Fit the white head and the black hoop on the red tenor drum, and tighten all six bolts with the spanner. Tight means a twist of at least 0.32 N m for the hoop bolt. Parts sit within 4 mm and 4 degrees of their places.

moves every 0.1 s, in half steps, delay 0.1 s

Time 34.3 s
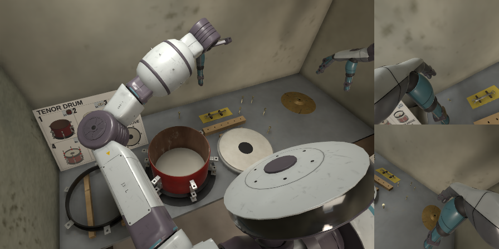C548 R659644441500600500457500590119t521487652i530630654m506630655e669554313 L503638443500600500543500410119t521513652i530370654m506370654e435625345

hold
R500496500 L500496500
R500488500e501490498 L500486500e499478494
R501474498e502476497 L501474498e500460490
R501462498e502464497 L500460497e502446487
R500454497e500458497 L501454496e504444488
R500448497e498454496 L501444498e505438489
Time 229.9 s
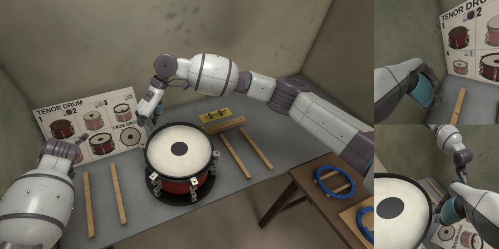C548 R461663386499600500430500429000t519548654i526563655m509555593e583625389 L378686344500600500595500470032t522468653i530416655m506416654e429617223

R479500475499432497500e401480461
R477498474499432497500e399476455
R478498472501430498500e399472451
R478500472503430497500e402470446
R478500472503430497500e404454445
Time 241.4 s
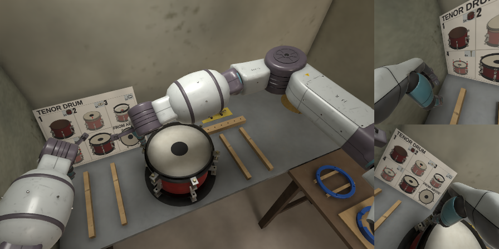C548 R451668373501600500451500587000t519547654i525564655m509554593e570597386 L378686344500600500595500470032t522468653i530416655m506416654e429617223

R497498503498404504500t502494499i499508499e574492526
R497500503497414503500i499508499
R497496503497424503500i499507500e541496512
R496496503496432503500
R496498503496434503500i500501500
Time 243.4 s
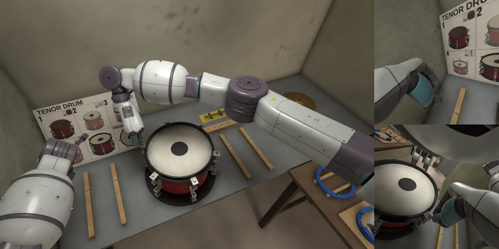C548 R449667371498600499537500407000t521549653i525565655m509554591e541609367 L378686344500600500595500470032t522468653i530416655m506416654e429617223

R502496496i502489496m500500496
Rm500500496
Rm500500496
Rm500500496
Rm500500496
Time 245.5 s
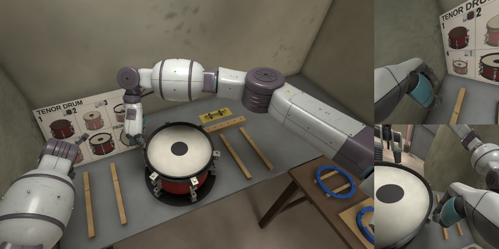C548 R450671372501600502489503401000t521550652i525565655m509556579e556610378 L378686344500600500595500470032t522468653i530416655m506416654e429617223

R501516503496600505500e612494554
R501516503496588505500t502506499i501493498m500500501e592484539
R501516503498580504500t502505499i501495498m500499503e573472527
R501516503498574504500i501494498m500499504e559462521
R502516501498566504500m500499504
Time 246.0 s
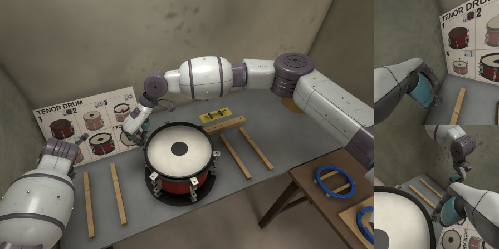C548 R450671372501600501414502450000t520551653i525566655m509555581e580604390 L378686344500600500595500470032t522468653i530416655m506416654e429617223

R502516501499562502500m500499503
R500516500499560502500
R500516500499558502500
R500516500500560500500m500500501e504506502
R500516500500562500500e503538503
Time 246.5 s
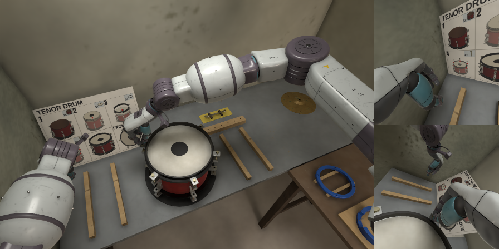C548 R450671373500600500400500502000t520551652i525566655m509554584e586592392 L378686344500600500595500470032t522468653i530416655m506416654e429617223

R502516501500562500500
R500516500502568501500
R500516500503578499500
R500516500501588498500e445504481
R500516500501600498500e425502472
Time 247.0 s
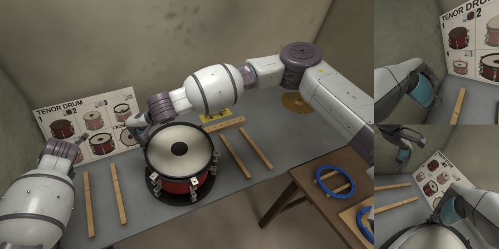C548 R450671373500600499421500561000t520551652i525566655m509554585e583596391 L378686344500600500595500470032t522468653i530416655m506416654e429618223

R500516500503612499500e401506461
R501516498504620497500e390516451
R499516497502618496500e389524444
R498506499502582496500e421514457
R499492497
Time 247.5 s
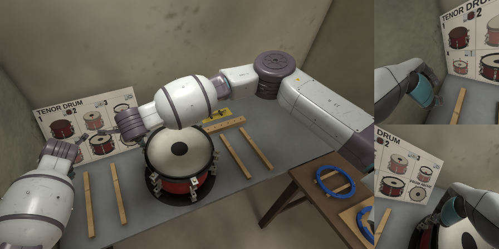C548 R451671373498600498507502600000t519552652i525566655m509554585e561598381 L378686344500600500595500470032t522468653i530416655m506416654e429618223

R500486500503468497500
R501484503503414499500
R505490504503386499500t501502499i500496499m500500502
R505494504500380500500t501496500i499503500m500500505
R501496503497388501500t501492500i498512501m500500507e600504540
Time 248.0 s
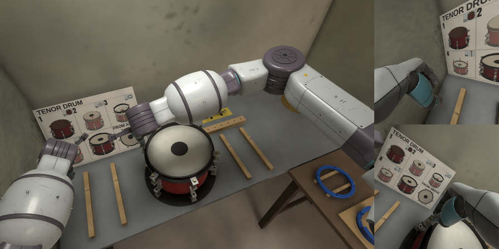C548 R451668373501600500465500594000t520550653i525566655m509554585e568597385 L378686344500600500595500470032t522468653i530416655m506416654e429617223

R498498504496400503500t501492500i499509499m500500506e580492528
R497498503498410504500i499510500e560490519
R497498503498422504500
R498498504496432503500e527508508
R498498504495436502500
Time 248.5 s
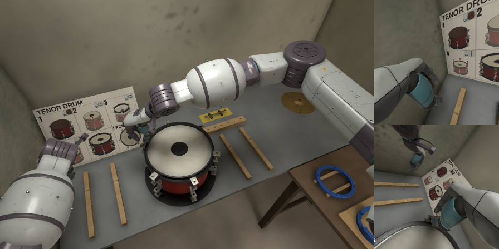C548 R450668374501600502404501528003t521541653i524575655m509554593e586595392 L378686344500600500595500470032t522468653i530416655m506416654e429617223

R496498503496436503500t500502501i500496500
R495500502497434501500t500504501i501494500
R495500502497436501500i501493499
R494500499497436501500t500506500i501493500
R496500498498432499500t500506500i501494500
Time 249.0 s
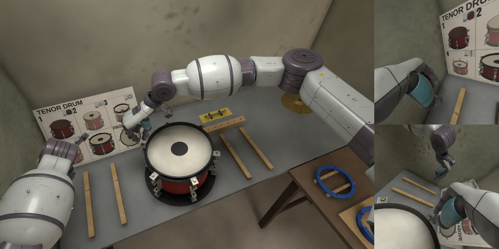C548 R450667374500600501404500471000t521545654i525569655m509554593e587602392 L378686344500600500595500470032t522468653i530416655m506416654e429617223

R495498497498426499500t500506500i500496500
R495500497498422499500t500503499i500495499
R494502495499414497500t500505498i500495498m500500498
R494500495499404497500t500505498e391508449
R493498490499396497500t501514496i502487496m500499496e374492435
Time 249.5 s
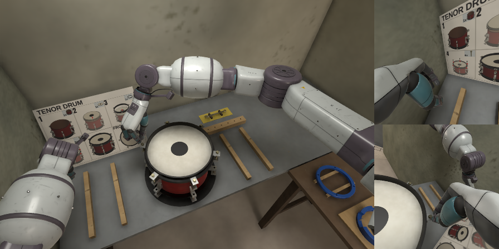C548 R449667373499600500447500415000t521549653i525565655m509554592e573613387 L378686344500600500595500470032t522468653i530416655m506416654e429617223

R494498489501390498500m500500496e363484421
R495496487502386496500m500500496e360478406
R500496487502388496500t501501500i500501500m500500496e372474405
R502496486504392495500t501502499i500501500m500500499e394470411
R502496490504424495500m500500503e430472437
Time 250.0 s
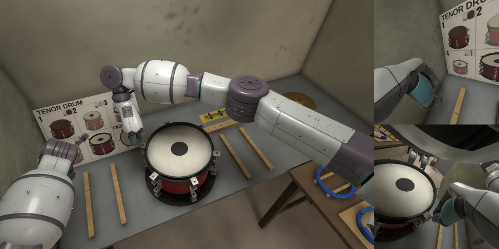C548 R448667371498600498541499409000t521548654i525564655m509554586e542610367 L378686344500600500595500470032t522468653i530416655m506416654e429618223

R502494496504464495500m500500505
R504500502m500500505
Rt501505499i499500500
Rt501506499i500499500
Ri500499500
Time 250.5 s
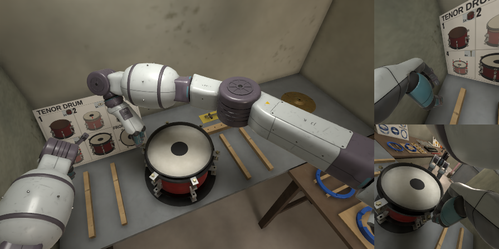C548 R449666370500600500563500422000t521548654i525564655m509554592e533606360 L378686344500600500595500470032t522468653i530416655m506416654e429617223

Rt501508498i501496499
R505508504t501505499i501497499m500500499
R513522510t500504499i500498499
R516532514500504500500m500501500
R509532509500510500500t501503499i499500500m500500501
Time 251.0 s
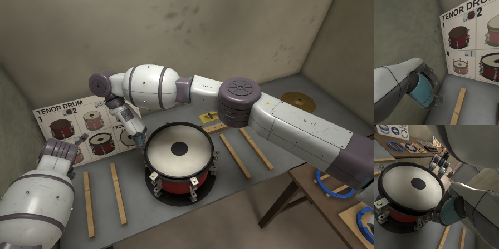C548 R450669371500600501562500422000t521549654i525564655m509554591e534607360 L378686344500600500595500470032t522468653i530416655m506416654e429617223

R503524503500534500500t501503499i500501500e525510523
R498518499500574500500m500500501e560510552
R497518501499604502500e599518581
R497518505497618503500e626522594
R499516506497618503500e636518587
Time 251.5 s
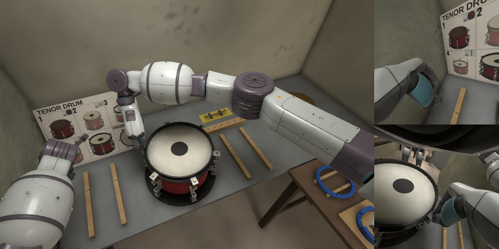C548 R450671372501600502510502401000t520547654i526562654m509554592e546609371 L378686344500600500595500470032t522468653i530416655m506416654e429617223

R500516504497614503500e633510575
R498516504496606505500e622500561
R500516504496594505500e604490546
R501516503497584505500e583478534
R501516503498578504500e566466524
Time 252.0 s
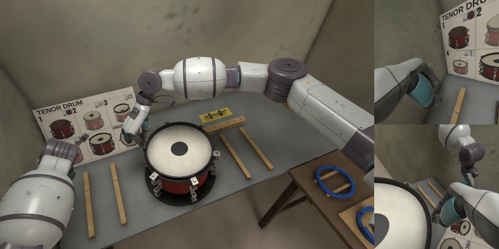C548 R450671372502600501431502428000t520547654i525563654m509554592e575608388 L378686344500600500595500470032t522468653i530416655m506416654e429618223

R501516503498570504500e545458517
R502516501499562502500
R502516501499558502500
R500516500499558502500
R500516500500560500500e506482501
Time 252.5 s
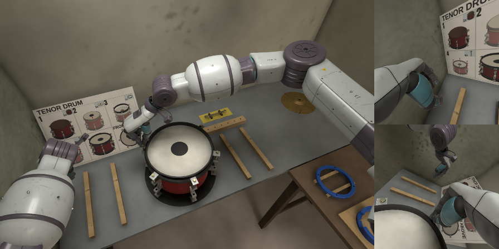C548 R450671373500600500401500486000t520547654i525563654m509554592e585595392 L378686344500600500595500470032t522468653i530416655m506416654e429617223

R500516500502562501500e505522503
R500516500502562501500e503556503
R502516501500564500500e494556499
R502516501500574500500e475534493
R500516500503584499500e454512485
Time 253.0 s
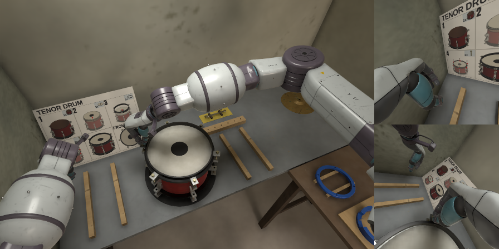C548 R450671373500600499406500535000t519548654i525563654m509554592e586600392 L378686344500600500595500470032t522468653i530416655m506416654e429617223

R501516498503594499500e433506478
R501516498501606498500e411508468
R501516498502616496500e395514456
R499516497502622496500e385520444
R499510497504604495500e401520447
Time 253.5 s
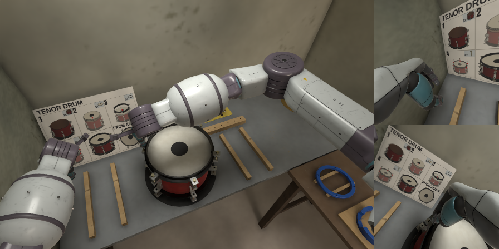C548 R451671373498600498478501597000t519548654i525563655m509554592e569602386 L378686344500600500595500470032t522468653i530416655m506416654e429618223

R499498497504558495500e441508466
R498488499502502496500
R499484502501440498500
R505488503501398498500
R507492503502380501500t501500499i499506501
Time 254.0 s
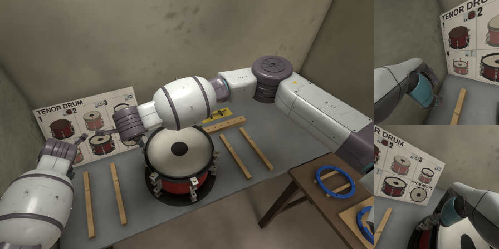C548 R450669373500600499496501600000t520547654i525563655m509554592e561602381 L377686344500600500595500470032t522468653i530416655m506416654e429617223

R503494503499382502500t501496499i498513502e609500546
R498500504499396502500t501494499i498512501
R497498503497406503500i498513501e570488524
R497498503497416503500i499509500
R498496504496426503500i500502499e537496511
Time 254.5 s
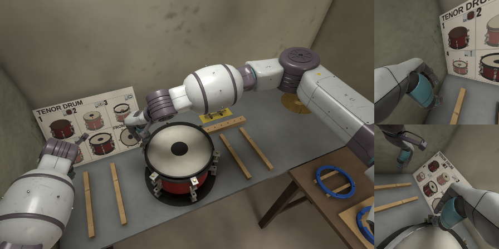C548 R451668374502600501411501546002t521542653i524575656m509554592e583600391 L378686344500600500595500470032t522468653i530416655m506416654e429617223

R499500502497432503500i500499499
R496498505496434503500t501501500i501494499
R495500502497434501500t501504501i501494500
R495500502497434501500t500504500
R496500500497434501500t500504500i501494500
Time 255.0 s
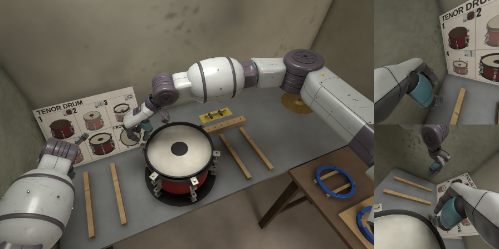C548 R450667374501600501401501486000t522543653i524572655m509554592e588603393 L378686344500600500595500470032t522468653i530416655m506416654e429617223

R496500500497432501500t500505500i501494500
R495498497498426499500
R493500497498422499500t500504500
R492500494498418499500t500502499i500497499
R494500495499408497500t500506498i500493498m500500499e396508454
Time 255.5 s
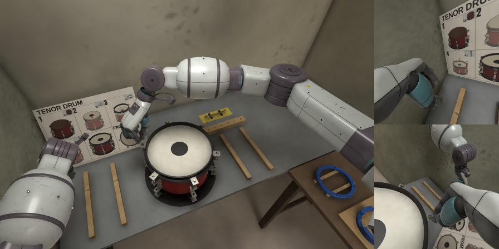C548 R449667374500600501425500434000t522548654i525566656m509554592e578613389 L378686344500600500595500470032t522468653i530416655m506416654e429617223

R494498493499398497500t501510496i502489496m500499496e377492438
R494496489501390498500t501512496i502487496e363482425
R496498485502386496500m500500496e361476411
R498498486502398496500m500500496e377474414
R499494488502418496500m500500496
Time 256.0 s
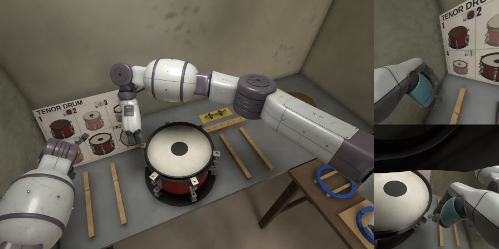C548 R448667372498600499516500401000t521549653i525564655m509554588e549612373 L378686344500600500595500470032t522468653i530416655m506416654e429618223

R503496493504430497500m500500496
R505500494504436495500m500500496e445474448
R502498496504460495500m500500496e463472465
R499496497502484496500m500500496
R500500500m500501497
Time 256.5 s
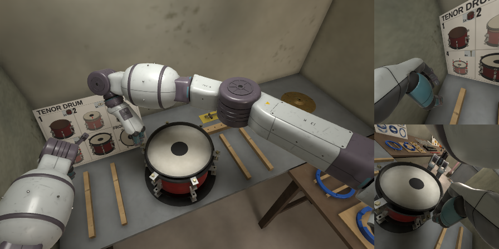C548 R448666370499600500562500421000t521549653i525564655m509554582e533607360 L378686344500600500595500470032t522468653i530416655m506416654e429617223

hold
Rm500502499
hold
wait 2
R502500501
hold
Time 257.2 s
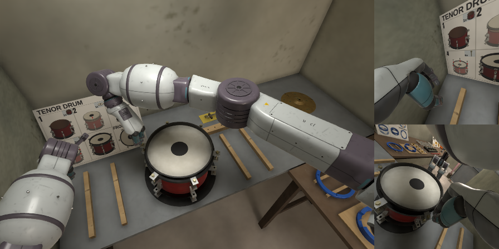C548 R448666370500600500563500422000t521549653i525564655m509556579e532606359 L378686344500600500595500470032t522468653i530416655m506416654e429617223

hold
R500500500
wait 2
R506510505
R516524512
R516532512500504500500
